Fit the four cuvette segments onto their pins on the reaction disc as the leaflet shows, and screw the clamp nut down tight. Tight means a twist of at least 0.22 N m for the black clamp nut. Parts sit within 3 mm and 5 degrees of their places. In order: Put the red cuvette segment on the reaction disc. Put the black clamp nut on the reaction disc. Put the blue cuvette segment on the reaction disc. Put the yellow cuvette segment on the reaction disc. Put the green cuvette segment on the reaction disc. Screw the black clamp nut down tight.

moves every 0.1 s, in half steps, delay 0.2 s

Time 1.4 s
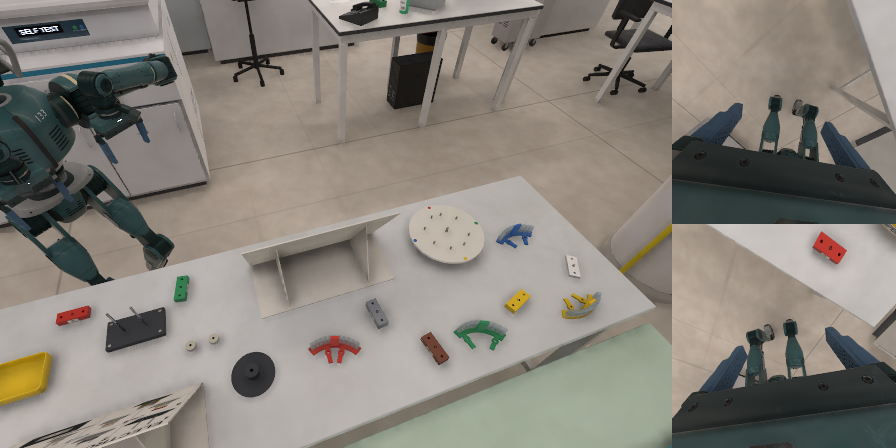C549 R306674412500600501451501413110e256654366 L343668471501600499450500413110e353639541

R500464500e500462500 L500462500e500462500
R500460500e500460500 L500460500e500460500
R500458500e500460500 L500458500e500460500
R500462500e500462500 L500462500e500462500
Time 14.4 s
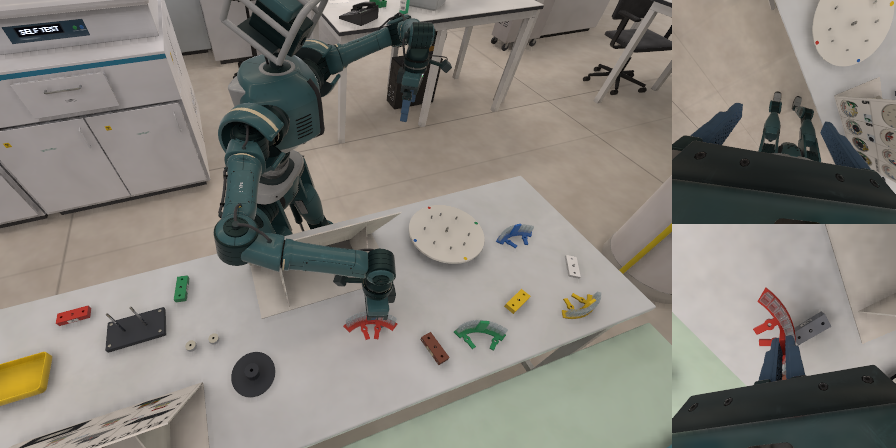C549 R528706353501600499495501600007e451640361 L557647495501600500466500406110e555616566

R606484570500490500500e603494532
R607484576500490500500e602492541
R605484577499490498500
R600486574499490498500
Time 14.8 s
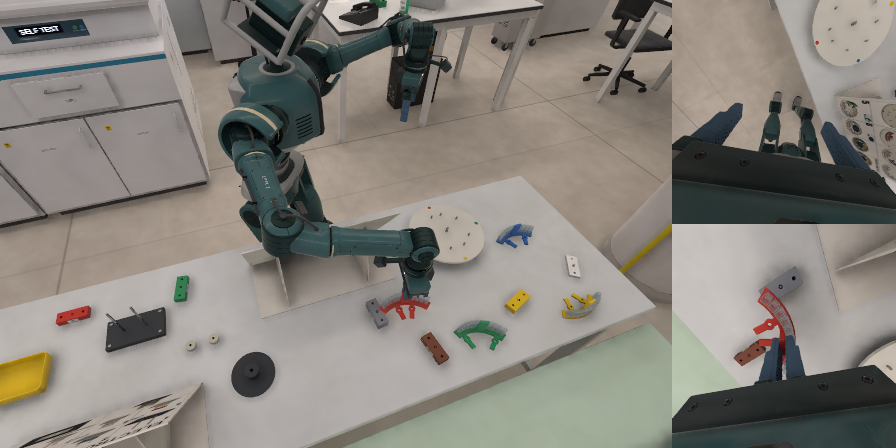C549 R549703365500600499489501599007e473640366 L557647495501600500466500406110e555616566

R590490582499490498500
R581492592500490500500
R570490602500490500500
R560488610499490498500
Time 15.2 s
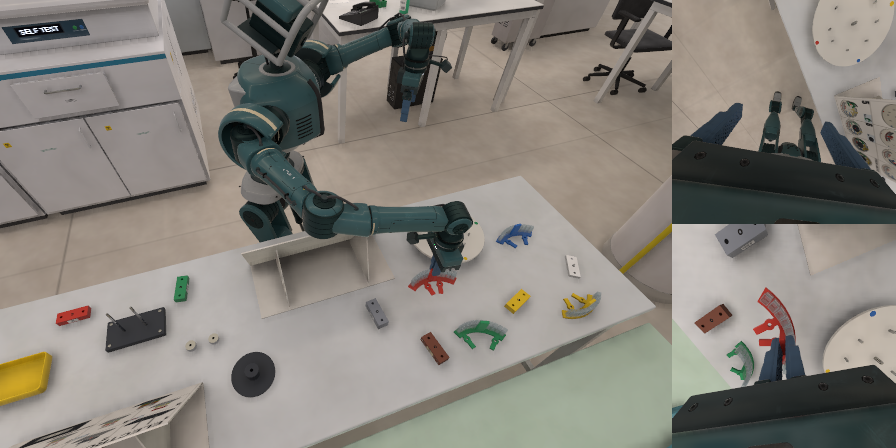C549 R572701384501600499480501598007e494640378 L557647495501600500466500406110e555616566

R545488616499492498500
R531488621500492500500
R521488627502490499500
R516490630502490499500
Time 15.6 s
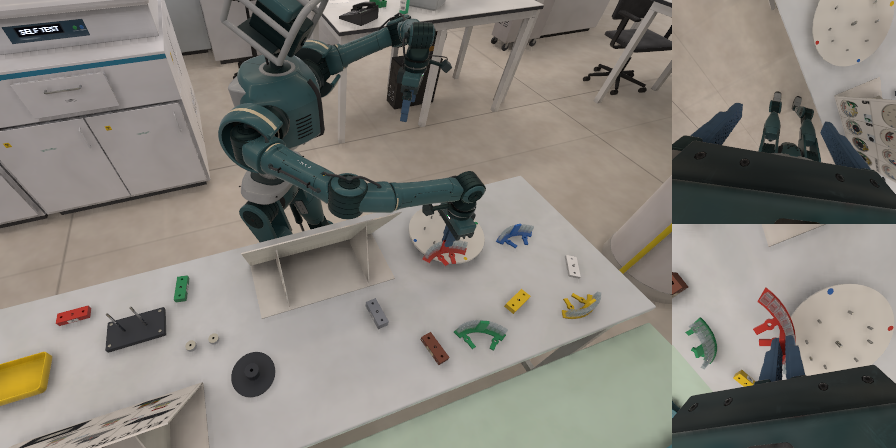C549 R583698408501600499474501597007e507639392 L557647495501600500466500406110e555616566

R514496625500492500500
R512502621
R511512617500498500500
R506522611
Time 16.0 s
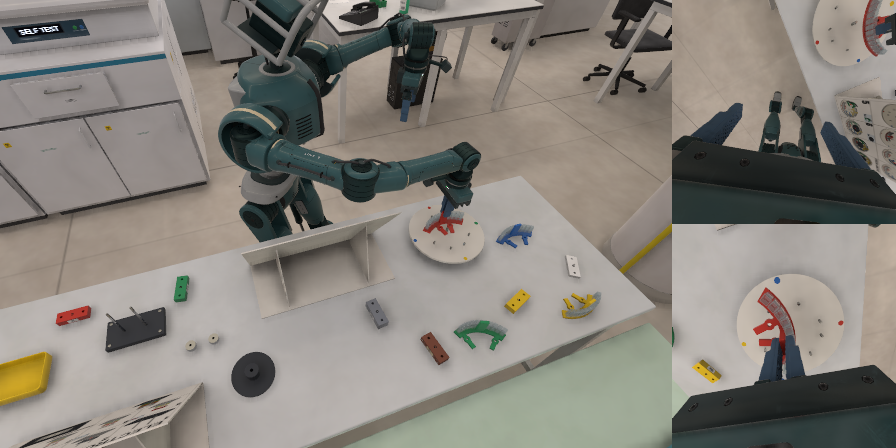C549 R587697435501600499468501595007e515639405 L557647495501600500466500406110e555616566

R504536581
R505542547
R504530518
hold
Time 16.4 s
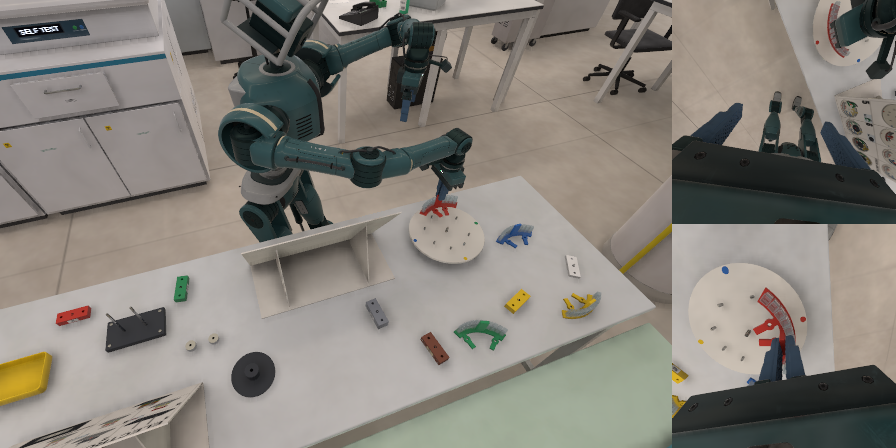C549 R588703455501600499467501595007e521641420 L557647495501600499466500406110e555616566

hold
hold
R499502503
R497506503
R496510506
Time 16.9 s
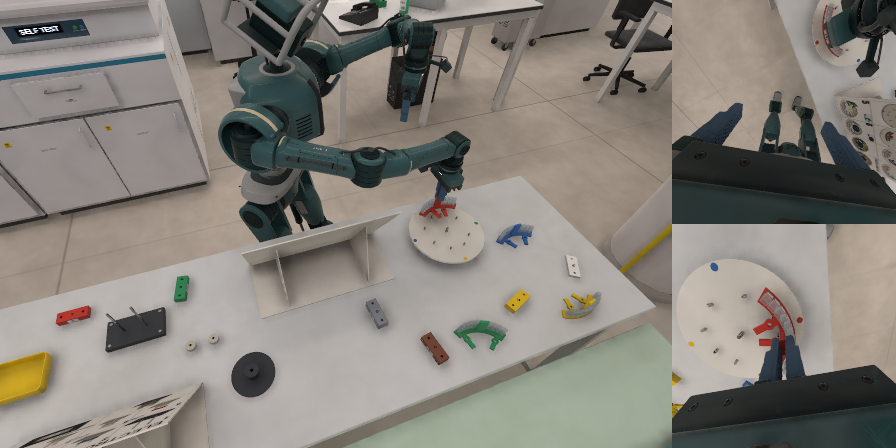C549 R588705456501600499467501595007e521643422 L557647495501600499466500406110e555616566

R497510503
R496510506
R498512505
R501512502
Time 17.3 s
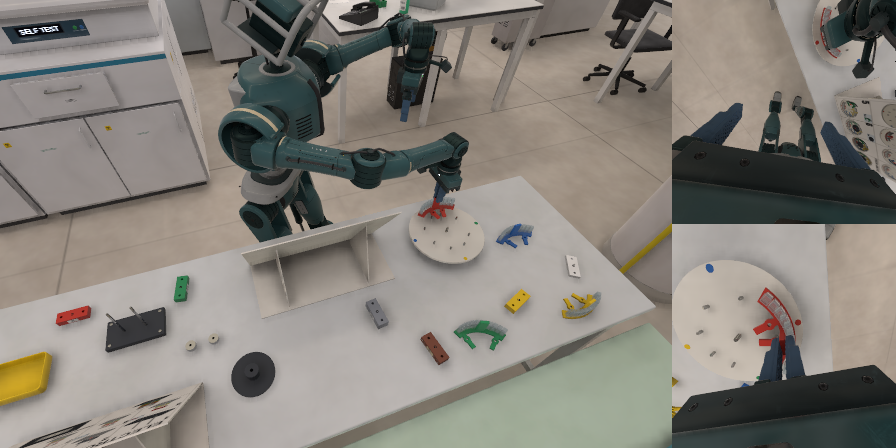C549 R588707457501600499467501595007e521644422 L557647495501600499466500406110e555616566

R501512502
R500512500
R498514501
R498520501
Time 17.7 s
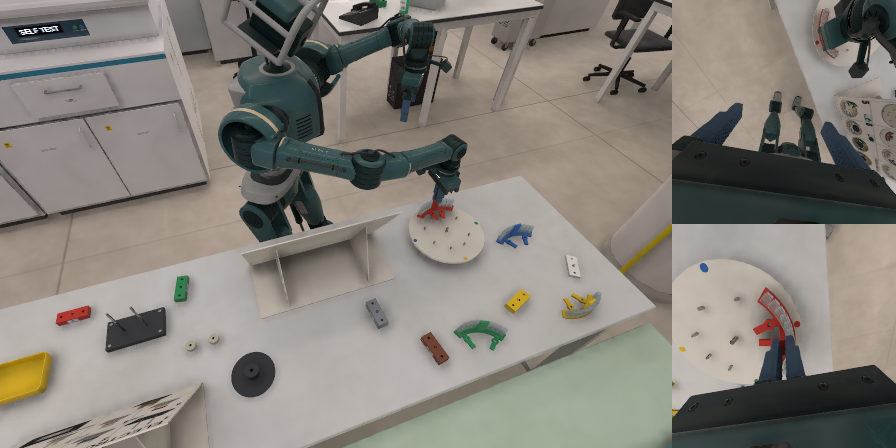C549 R587709458501600499467501595007e521645423 L557647495501600499466500406110e555616566

R498524501
R502500499
R499500498
hold
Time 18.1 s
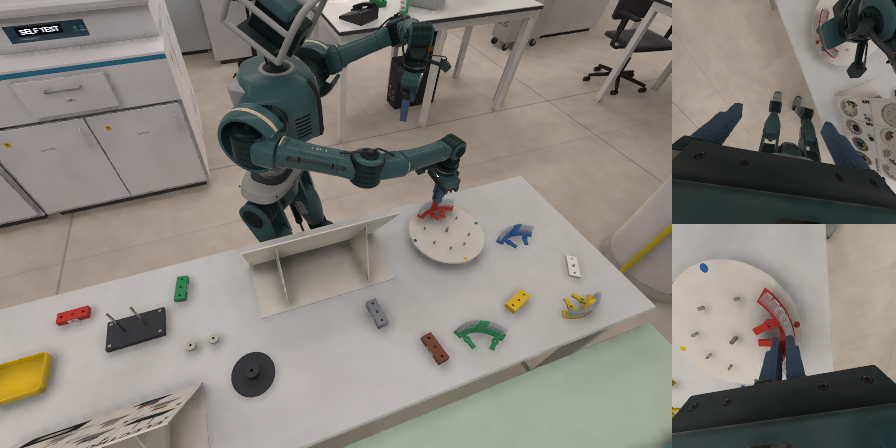C549 R587709458502600498467503595007e521645423 L557647495501600499466500406110e555616566

hold
hold
hold
hold
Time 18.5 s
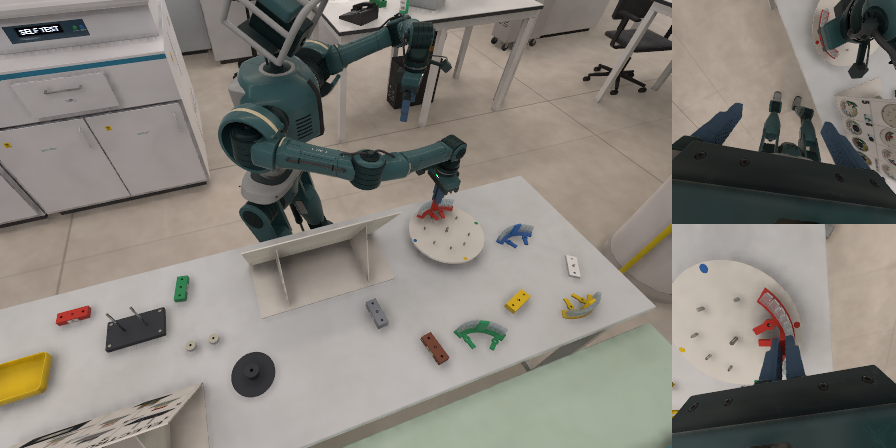C549 R587709458501600499467501595007e521645422 L557647495501600499466500406110e555616566

R499496498
R499496496502498499500
R499502496
R500508500
R499510503
R499512503
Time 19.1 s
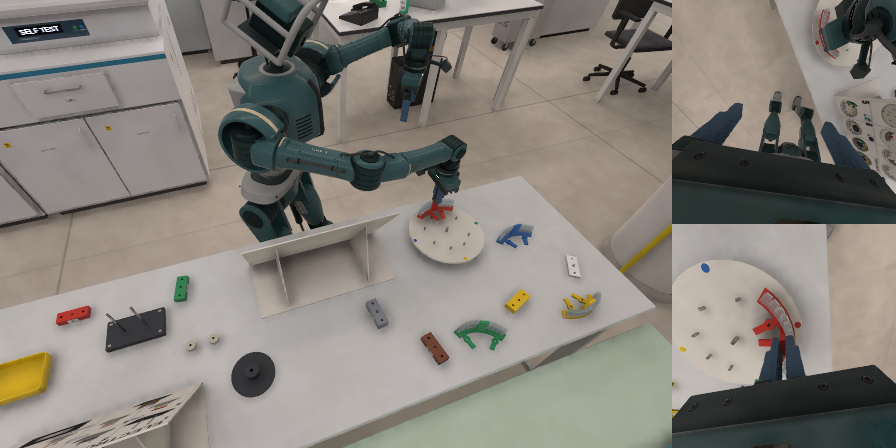C549 R587709457501600500467500594007e521645421 L557647495501600499466500406110e555616566

R499512503
R499512503
R499512503
R499510503
